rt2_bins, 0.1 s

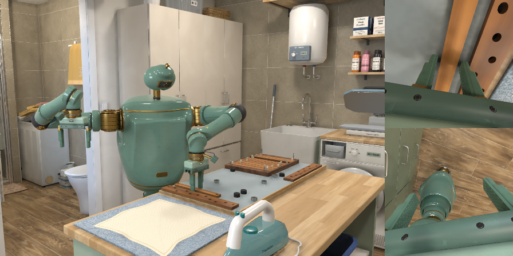R 267 -420 212, 0 0 -100, -50 -87 0, 110. L 495 52 32, 0 0 -100, 45 -89 0, 38. Base. Camera 1829 -498 497, -92 37 -14, 37 93 0

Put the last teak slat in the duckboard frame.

0 128 128 128 128 128 128 0 128 128 128 128 128 128 255 128 128 128
